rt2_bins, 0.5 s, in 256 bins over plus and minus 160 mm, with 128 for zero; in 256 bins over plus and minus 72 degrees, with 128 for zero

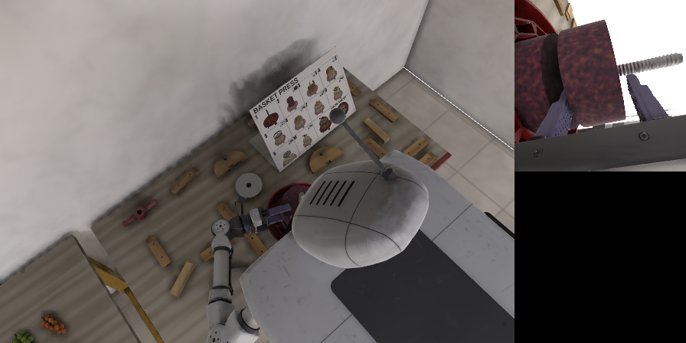R 439 -78 869, -36 -93 -4, -2 -3 100, 63. Base. Camera 71 218 2147, 38 -22 -90, -62 -78 -8

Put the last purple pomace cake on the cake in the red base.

0 131 134 129 128 128 128 88 128 128 128
